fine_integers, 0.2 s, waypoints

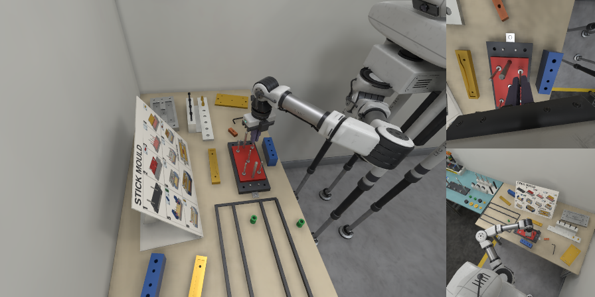R 665 22 964, 0 0 -100, -97 -25 0, 4. Base. Camera 924 589 1564, -15 -65 -74, -98 17 5
66539,2212,96387,24795,-19268,18,447,0,0,0

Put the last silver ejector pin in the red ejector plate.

66546,2112,96087,24789,-19285,31,0,-13,-23,-2
